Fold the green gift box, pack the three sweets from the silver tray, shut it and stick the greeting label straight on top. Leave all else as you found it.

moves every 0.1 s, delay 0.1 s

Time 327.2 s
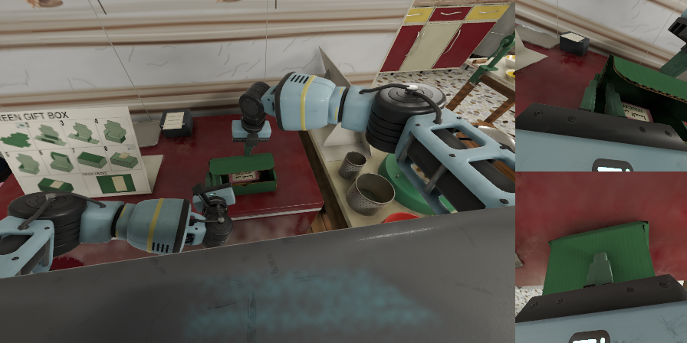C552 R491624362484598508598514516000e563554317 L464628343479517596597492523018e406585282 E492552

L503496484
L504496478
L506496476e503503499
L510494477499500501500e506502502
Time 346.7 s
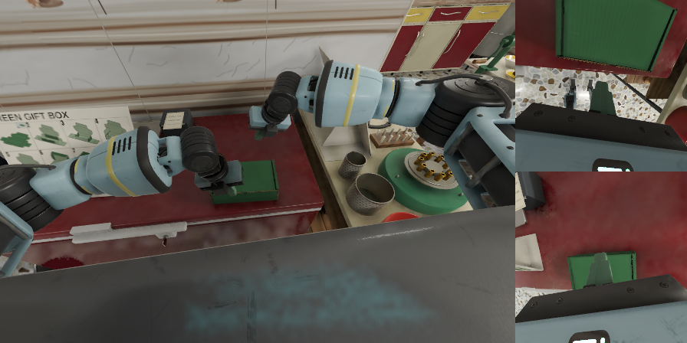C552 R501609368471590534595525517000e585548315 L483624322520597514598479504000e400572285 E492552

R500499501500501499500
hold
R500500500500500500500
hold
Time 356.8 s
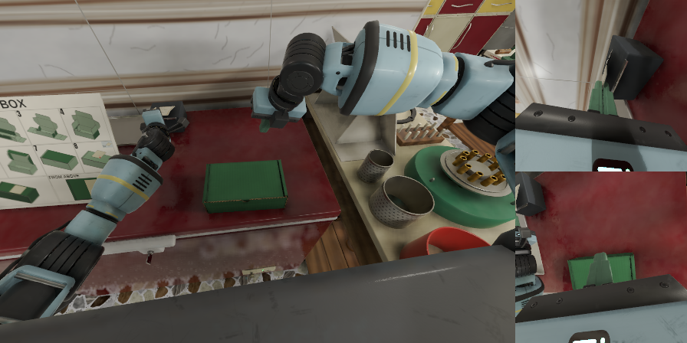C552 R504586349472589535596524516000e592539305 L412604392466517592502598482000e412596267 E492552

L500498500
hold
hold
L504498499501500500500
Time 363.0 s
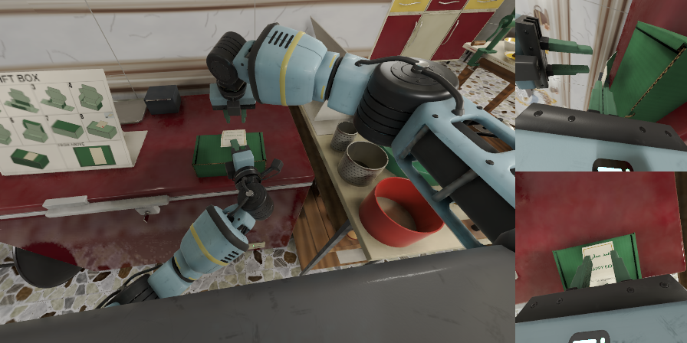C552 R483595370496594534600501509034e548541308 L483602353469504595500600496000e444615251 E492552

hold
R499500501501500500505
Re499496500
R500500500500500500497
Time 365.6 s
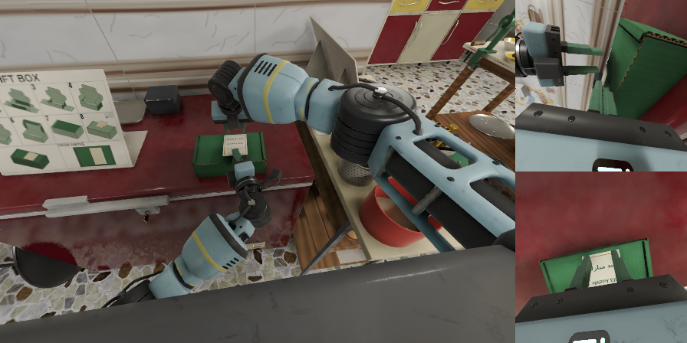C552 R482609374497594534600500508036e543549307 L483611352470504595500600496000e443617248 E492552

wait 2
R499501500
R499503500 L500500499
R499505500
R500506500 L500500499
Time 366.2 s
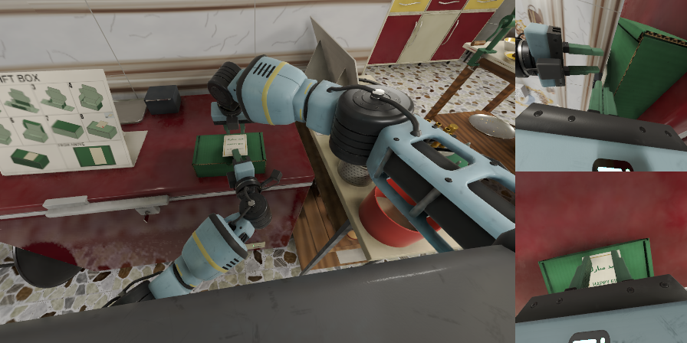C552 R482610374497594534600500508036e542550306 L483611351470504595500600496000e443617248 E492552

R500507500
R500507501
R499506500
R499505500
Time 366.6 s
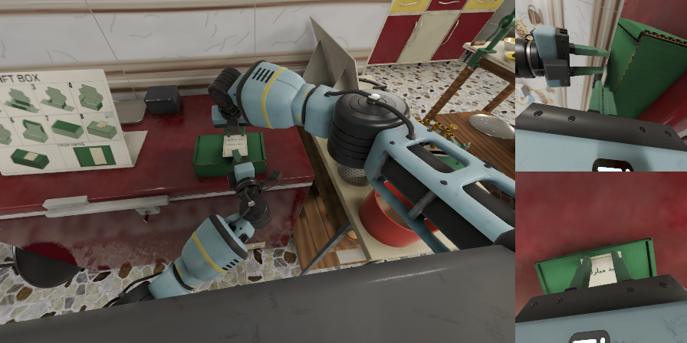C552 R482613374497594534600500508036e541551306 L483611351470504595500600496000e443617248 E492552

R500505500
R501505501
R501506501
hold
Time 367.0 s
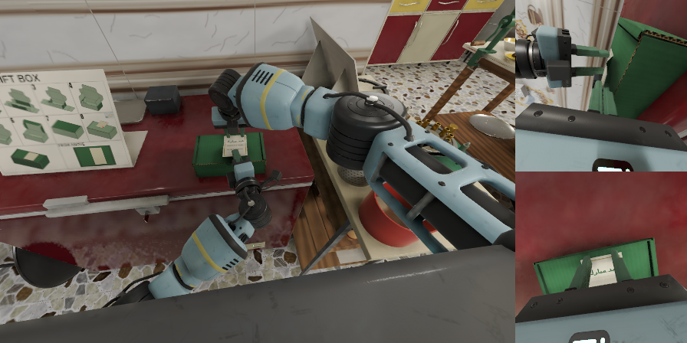C552 R481613374497594534600500508036e541552306 L483611351470504595500600496000e442617248 E492552

hold
L500498500
L500497501501500500514
L500496501501500500508
L500497501500500500500
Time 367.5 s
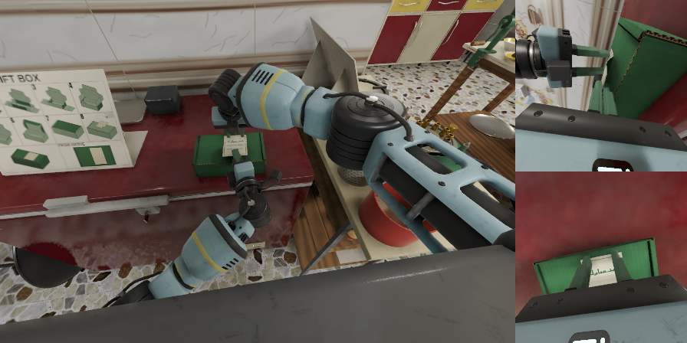C552 R481613374497594534600500508036e541552306 L483610352470504595500600496009e442617248 E492552

L500498502
L500499501
L500500499
L500500497
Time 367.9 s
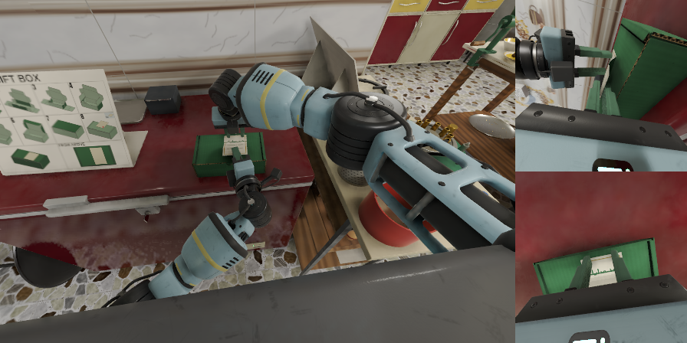C552 R481613374497594534600500508036e541552306 L483609352470504595500600496007e443617249 E492552

L500500494
L501500492
L501501491
L500501491e496502496
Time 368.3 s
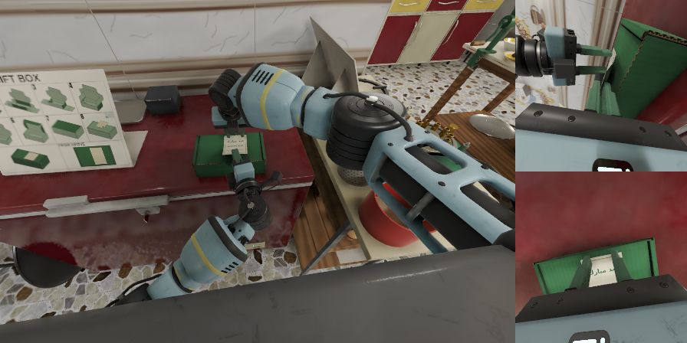C552 R481613374497594534600500508036e541552306 L483609348470504595500600496007e442618246 E492552

L500500490
L501499489500500500504
L500500488
L497499489500500500505
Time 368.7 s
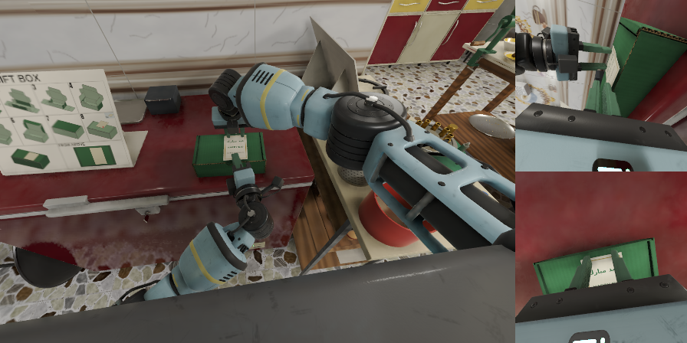C552 R481613374497594534600500508036e541552306 L483609343470504595500600496011e440619243 E492552

L494498486
L491498483500500500521
L485497484500501500500
L479496488500503500530
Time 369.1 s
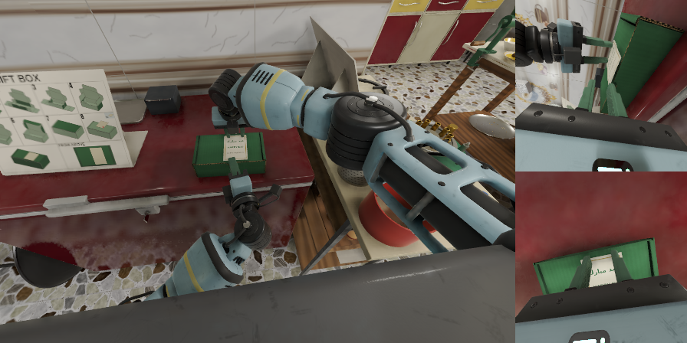C552 R481613374497594534600500508036e541552306 L480608336470504595500600496036e435621238 E492552

L474496491500504500500
L471496492500504500533e465499489
L471496491500504500500e463496489
L471495491500504500528
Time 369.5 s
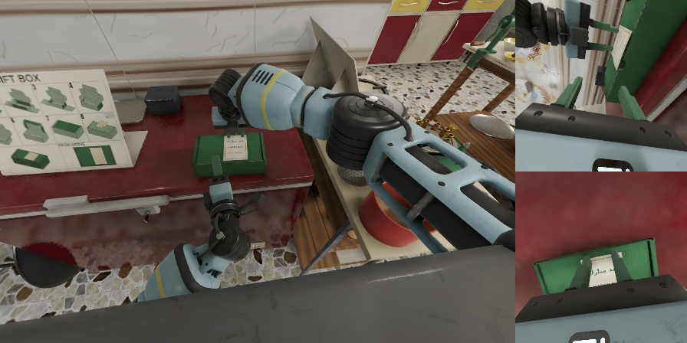C552 R481613374497594534600500508036e541552306 L469606332476504597500600496081e420621233 E492552

L472496493500504500500
L475498494499503500513
L482498496499502500500
L488499498500502500500
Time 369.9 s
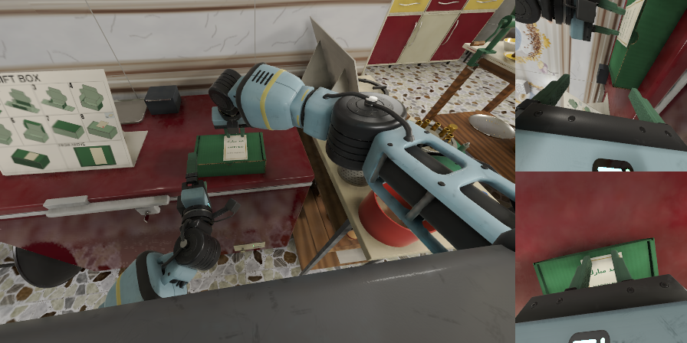C552 R481613374497594534600500508036e541552306 L458604328481505598500600495110e408619228 E492552

L494500499
hold
hold
hold
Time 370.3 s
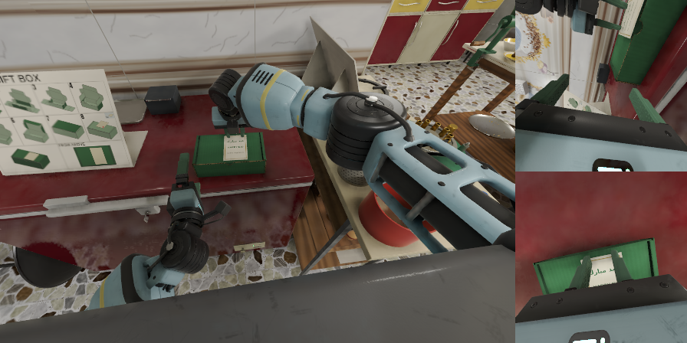C552 R481613374497594534600500508036e541552306 L455604328483505598500600495110e406618227 E492552

hold
hold
L499502502
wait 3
R500502500
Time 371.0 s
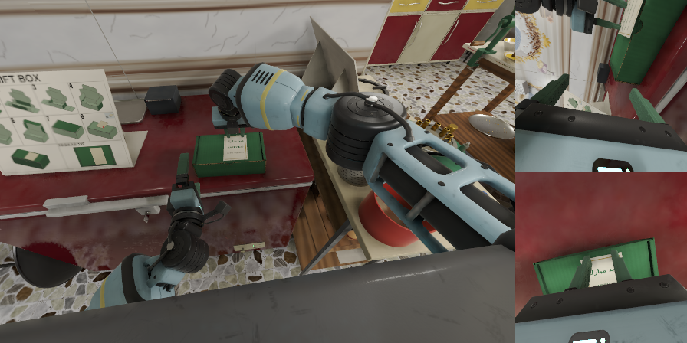C552 R481613374497594534600500508036e541552306 L455604328483505598500600495110e406618227 E492552

R500498499
R501494497 L500500501
R501492493e509491503
R501495486
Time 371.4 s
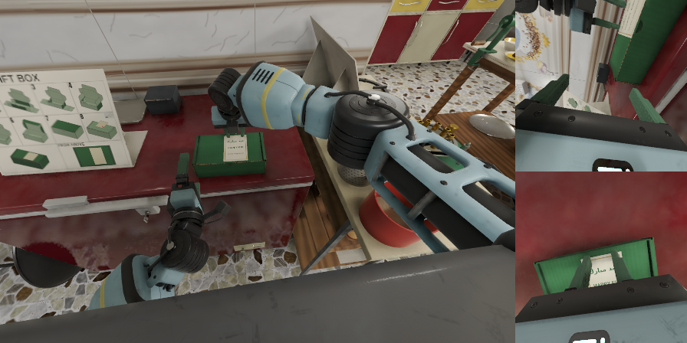C552 R482612373497594534600500508036e544550307 L455604328483505598500600495110e406618226 E492552

R501498482
R502502486
R501506492
R500508496
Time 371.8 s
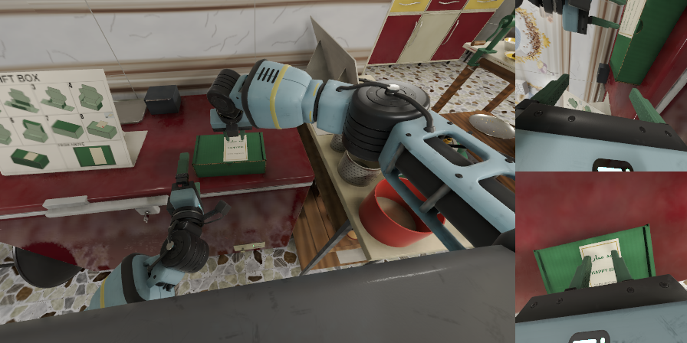C552 R482611367497594534600500508036e548549308 L455604328483505598500600495110e406618226 E492552

R500508498
R500507500
R500506501
hold
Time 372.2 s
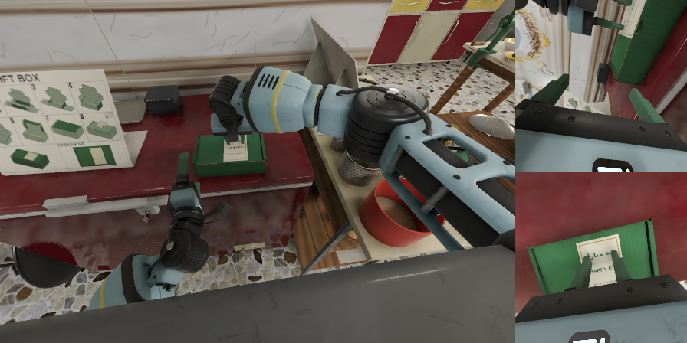C552 R482614366497594534600500508036e548550308 L455604328483505598500600495110e406618227 E492552

hold
hold
R501502501
R501498500
R501494498
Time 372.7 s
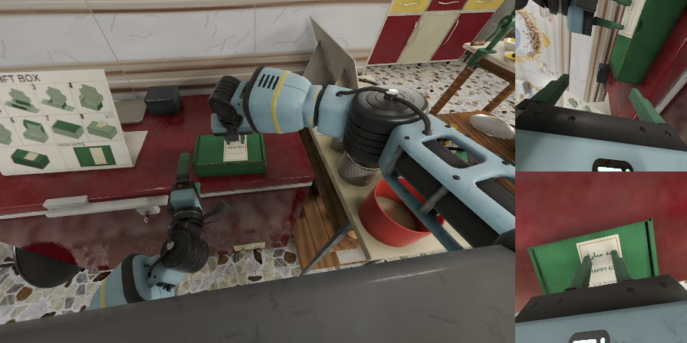C552 R482614366497594534600500508036e549550308 L455604328483505598500600495110e406618226 E492552

R501491495
R501494488
R501499484
R501503486e507497501
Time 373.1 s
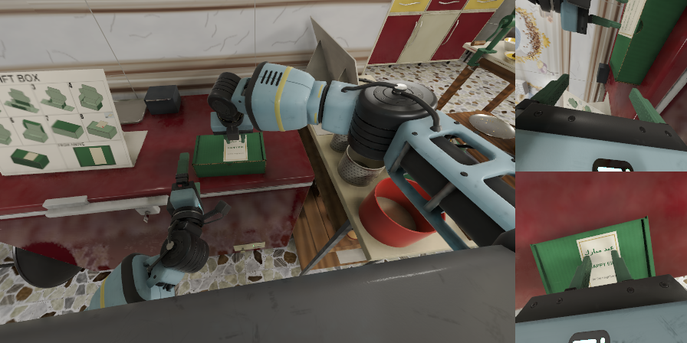C552 R482611362497594534600500508036e552548309 L455604328483505598500600495110e406618227 E492552

R501506491e504498501
R499507495
R499509498
R499506500
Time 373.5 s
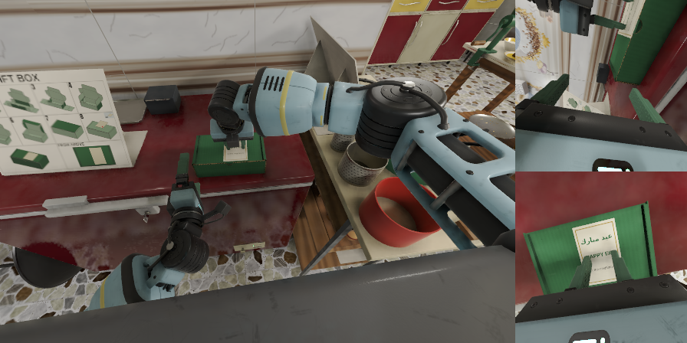C552 R483613359497594534600500508036e553548309 L455604328483505598500600495110e406618226 E492552

R500505500
hold
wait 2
R500501500
R500498499
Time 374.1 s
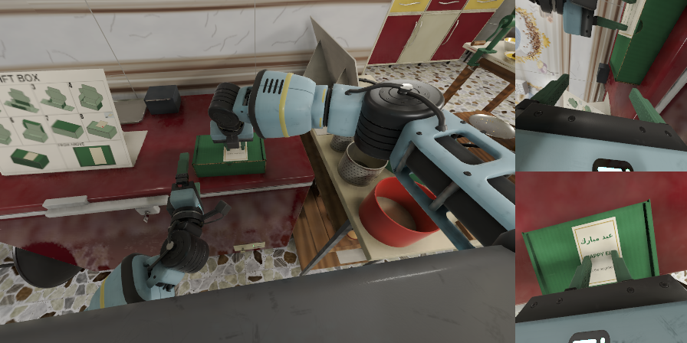C552 R483614359497594534600500508036e553548309 L455604328483505598500600495110e406618227 E492552

R500494497
R501491494
R502493488
R502498484
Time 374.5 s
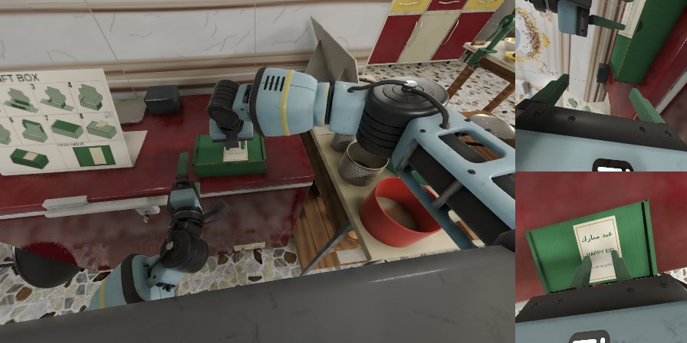C552 R483611357497594534600500508036e555547309 L455604328483505598500600495110e406618226 E492552

R501503486
R501506491
R501508496
R501508499
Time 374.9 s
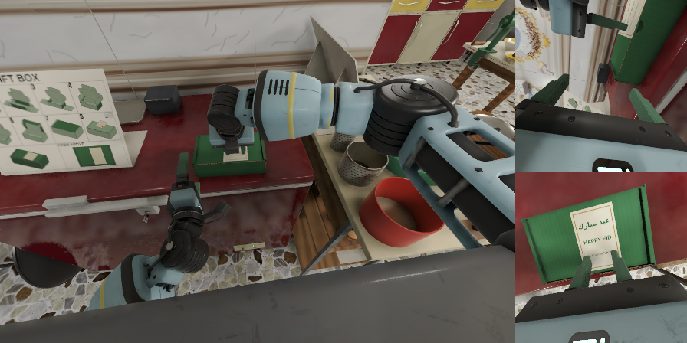C552 R483612352497594534600500508036e557548309 L455604328483505598500600495110e406618226 E492552

R500507500
R499505500
hold
hold
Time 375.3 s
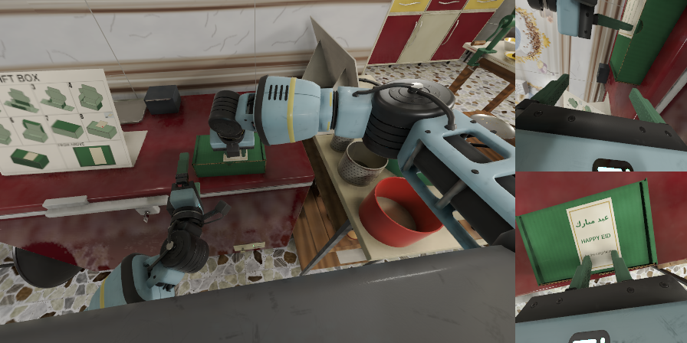C552 R483614352497594534600500508036e557549309 L455604328483505598500600495110e406618227 E492552

hold
R500502500
R500498500
R500493500e500493500
R500488499500500500506e502490500
R504486497500500501500e509491501
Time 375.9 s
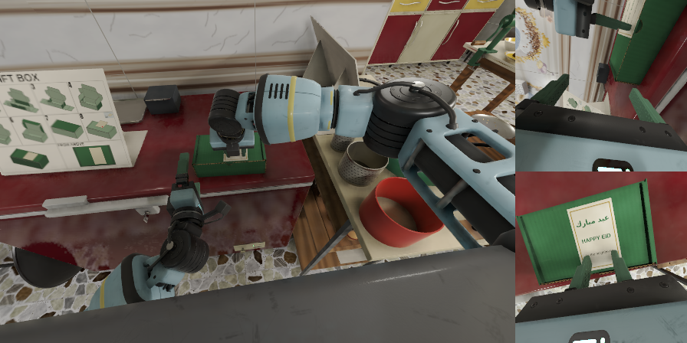C552 R483612352497594534600500508037e557546309 L455604328483505598500600495110e406618226 E492552

R510485494500500502513e517492501
R515483492500499504500e526490501
R519482489500498505514
R521484487500498504500
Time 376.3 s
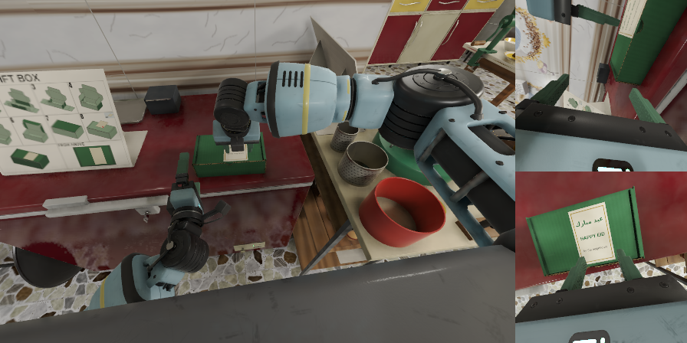C552 R488605348493594534599504509062e568542310 L455604328483505598500600495110e406618226 E492552

R520480487501498504513
R520482487500499504500
R520484487500499505513
R521483487500498505500
